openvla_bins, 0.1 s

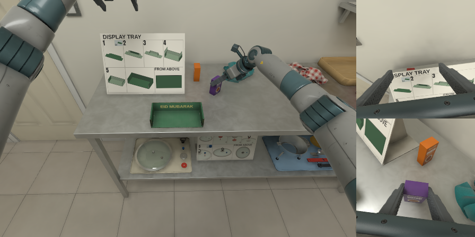R 203 -194 906, -45 19 87, 72 -50 48, 54. L -237 -456 707, -2 -10 99, 100 -2 2, 120. Base. Head 0 46. Camera 1451, 0 -69 -72

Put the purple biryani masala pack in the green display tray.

128 121 121 128 128 128 97 128 128 128 128 128 128 239 128 128 128 128 128
